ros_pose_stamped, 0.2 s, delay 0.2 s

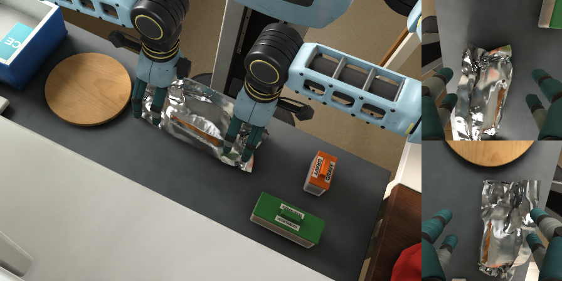R 322 -89 104, 0 0 -100, -100 -6 0, 93, tips 19 -55 132, 19 54 132, -19 54 132, -19 -54 132. L 310 86 104, 0 0 -100, 100 5 0, 94, tips 18 56 132, 19 -55 132, -19 -54 132, -19 54 132. Base. Camera 721 120 834, -43 -10 -90, -42 90 11
right_pose: {position: {x: 0.3221, y: -0.0887, z: 0.1042}, orientation: {x: 0.726, y: -0.687, z: -0.001, w: 0.002}}
right_gripper: {position: 0.0932}
right_thumb: {thumb_x: 0.0185, thumb_y: -0.0554, thumb_z: 0.1319}
right_index: {index_x: 0.0186, index_y: 0.0539, index_z: 0.1322}
right_middle: {middle_x: -0.0186, middle_y: 0.0545, middle_z: 0.1324}
right_ring: {ring_x: -0.0186, ring_y: -0.0539, ring_z: 0.1321}
left_pose: {position: {x: 0.3101, y: 0.0865, z: 0.1035}, orientation: {x: -0.688, y: -0.725, z: 0.000, w: 0.003}}
left_gripper: {position: 0.0940}
left_thumb: {thumb_x: 0.0184, thumb_y: 0.0557, thumb_z: 0.1318}
left_index: {index_x: 0.0186, index_y: -0.0545, index_z: 0.1324}
left_middle: {middle_x: -0.0186, middle_y: -0.0537, middle_z: 0.1323}
left_ring: {ring_x: -0.0186, ring_y: 0.0537, ring_z: 0.1320}
base: {forward: 0.0000, left: 0.0000, turn_left: 0.000}

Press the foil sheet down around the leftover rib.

right_pose: {position: {x: 0.3235, y: -0.0714, z: 0.0947}, orientation: {x: 0.699, y: -0.715, z: 0.000, w: -0.001}}
right_gripper: {position: 0.0902}
right_thumb: {thumb_x: 0.0185, thumb_y: -0.0538, thumb_z: 0.1318}
right_index: {index_x: 0.0186, index_y: 0.0529, index_z: 0.1317}
right_middle: {middle_x: -0.0186, middle_y: 0.0536, middle_z: 0.1319}
right_ring: {ring_x: -0.0186, ring_y: -0.0529, ring_z: 0.1316}
left_pose: {position: {x: 0.3250, y: 0.0631, z: 0.0957}, orientation: {x: -0.714, y: -0.700, z: -0.001, w: -0.002}}
left_gripper: {position: 0.0914}
left_thumb: {thumb_x: 0.0184, thumb_y: 0.0535, thumb_z: 0.1318}
left_index: {index_x: 0.0186, index_y: -0.0533, index_z: 0.1318}
left_middle: {middle_x: -0.0186, middle_y: -0.0526, middle_z: 0.1317}
left_ring: {ring_x: -0.0186, ring_y: 0.0522, ring_z: 0.1315}
base: {forward: 0.0000, left: -0.0001, turn_left: 0.000}
